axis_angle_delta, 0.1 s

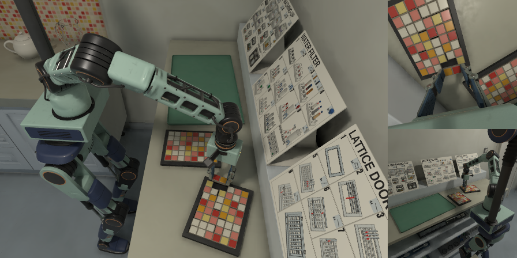R 577 -184 61, 0 0 -100, -95 33 0, 49. Base. Camera 515 -697 835, -4 69 -73, 100 7 1

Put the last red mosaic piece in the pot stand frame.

position: 0.1 -0.8 -0.7; rotation: 0.00 0.00 1.00 3.0; gripper: 4.3
base: 0.0 0.0 0.0
